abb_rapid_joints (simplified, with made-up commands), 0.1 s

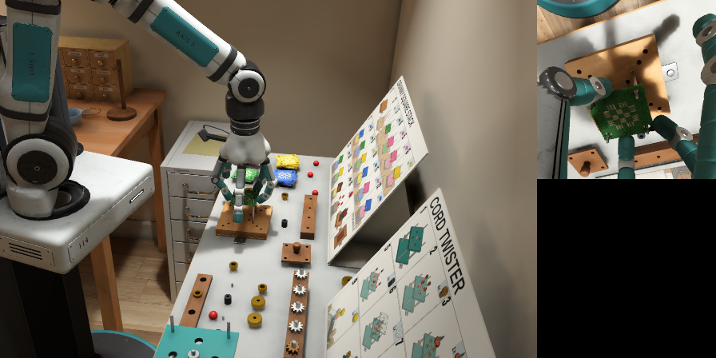R joints -32 2 128 0 50 1, 389 210 74, 0 0 -100, 85 52 0, 55, tips 0 -35 146, 89 -29 145, 21 29 146, -21 29 146, -90 -29 145. Torso joints 539. Base. Camera 748 -686 658, -28 82 -49, 94 34 3
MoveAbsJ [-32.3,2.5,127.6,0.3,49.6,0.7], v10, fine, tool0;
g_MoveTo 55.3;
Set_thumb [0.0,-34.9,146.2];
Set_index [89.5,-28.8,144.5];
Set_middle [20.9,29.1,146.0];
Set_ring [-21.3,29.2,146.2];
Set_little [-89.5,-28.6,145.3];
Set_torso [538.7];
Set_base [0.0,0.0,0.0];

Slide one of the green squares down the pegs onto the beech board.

MoveAbsJ [-32.5,2.7,127.9,0.3,49.1,0.8], v20, fine, tool0;
g_MoveTo 39.8;
Set_thumb [0.0,-29.0,144.2];
Set_index [89.2,-28.6,144.7];
Set_middle [19.4,27.9,145.6];
Set_ring [-16.5,21.8,143.6];
Set_little [-89.5,-28.4,145.4];
